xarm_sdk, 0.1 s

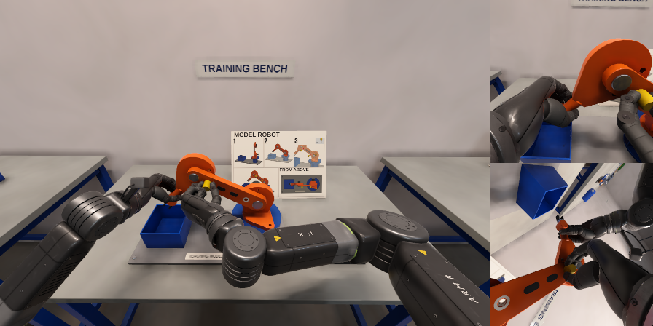R 483 100 1060, 100 -2 6, 3 98 -17, 11, tips 15 34 124, 24 59 125, 8 61 125, -10 43 55, -22 42 51. L 527 201 996, 40 -56 -73, -91 -32 -26, 14, tips 15 -34 124, 19 -62 125, 5 -66 125, -12 -72 122, -29 -65 109. Base. Head 0 29. Camera 119 2 1368, 84 0 -54, 0 -100 0
right.set_servo_cartesian([483.1, 100.4, 1060.2, -70.3, 79.4, -71.6])
right.set_gripper_position(95)
right.move_thumb(15.3, 34.3, 124.3)
right.move_index(24.4, 59.0, 124.7)
right.move_middle(7.9, 61.1, 125.1)
right.move_ring(-9.9, 43.2, 55.5)
right.move_little(-21.8, 41.8, 50.6)
left.set_servo_cartesian([526.8, 201.3, 995.6, -160.6, -39.7, -83.3])
left.set_gripper_position(128)
left.move_thumb(14.9, -34.3, 123.5)
left.move_index(19.4, -61.8, 125.0)
left.move_middle(4.7, -65.7, 124.5)
left.move_ring(-12.3, -72.3, 121.5)
left.move_little(-28.8, -65.4, 109.3)
base.move(0.0, 0.0, 0.0)
head.move(-0.1, 28.6)

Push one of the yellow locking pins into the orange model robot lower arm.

right.set_servo_cartesian([484.9, 100.0, 1059.3, -70.1, 79.3, -71.6])
right.set_gripper_position(0)
right.move_thumb(17.1, 67.5, 108.3)
right.move_index(20.9, 45.7, 118.8)
right.move_middle(4.9, 39.4, 112.9)
right.move_ring(-10.0, 43.1, 55.6)
right.move_little(-21.1, 40.9, 51.2)
left.set_servo_cartesian([526.5, 201.0, 996.5, -160.8, -40.0, -83.1])
left.set_gripper_position(0)
left.move_thumb(22.1, -67.1, 107.6)
left.move_index(19.6, -42.5, 117.1)
left.move_middle(4.2, -57.8, 121.1)
left.move_ring(-11.8, -67.1, 120.4)
left.move_little(-23.1, -65.6, 109.0)
base.move(0.1, 0.0, 0.0)
